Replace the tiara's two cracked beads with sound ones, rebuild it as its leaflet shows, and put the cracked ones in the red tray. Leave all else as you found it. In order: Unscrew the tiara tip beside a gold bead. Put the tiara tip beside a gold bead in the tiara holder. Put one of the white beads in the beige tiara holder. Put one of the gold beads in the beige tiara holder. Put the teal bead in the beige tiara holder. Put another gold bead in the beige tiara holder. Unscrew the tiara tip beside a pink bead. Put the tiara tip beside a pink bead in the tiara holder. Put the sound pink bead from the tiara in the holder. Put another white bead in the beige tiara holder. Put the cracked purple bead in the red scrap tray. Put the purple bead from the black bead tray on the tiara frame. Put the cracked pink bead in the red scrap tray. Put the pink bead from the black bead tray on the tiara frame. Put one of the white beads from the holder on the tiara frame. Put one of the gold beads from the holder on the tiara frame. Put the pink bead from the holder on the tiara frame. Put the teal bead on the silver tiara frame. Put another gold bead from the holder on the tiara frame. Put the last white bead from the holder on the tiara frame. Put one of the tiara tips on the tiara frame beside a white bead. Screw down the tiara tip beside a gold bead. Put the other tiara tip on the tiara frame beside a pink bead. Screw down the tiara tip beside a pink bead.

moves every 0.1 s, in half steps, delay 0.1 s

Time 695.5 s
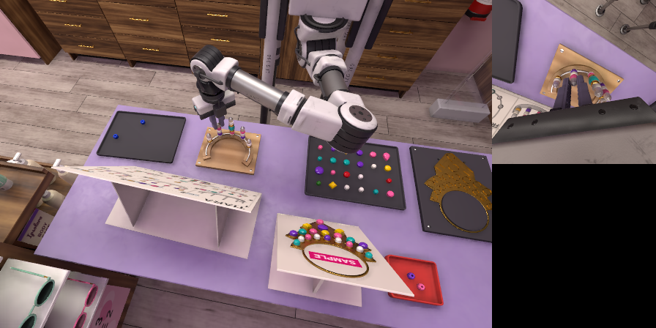C561 R476661375500600499591501541013e556616337

R501500501501618499500e503496500
R501500501500618500500
R501500501500618500500e501494501
R500502500500618500500e501494501
R501502499501618499500
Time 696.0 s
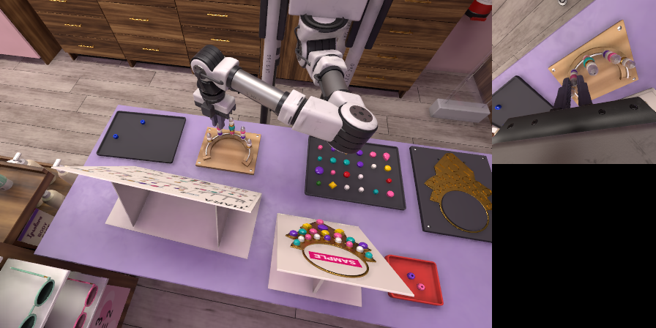C561 R476661375499600500582501442013e556616337

R501502499500618500500e503502500
R501502499500618500500e501496501
R503500500500612500515
R503500500500582500509
R501500499500546500500
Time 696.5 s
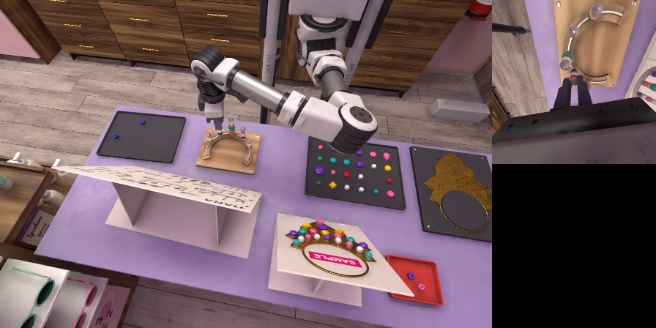C561 R476661375499600501495501400013e557617336

R501500499499520499500
hold
R500500500
hold
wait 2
R499500501500456500500
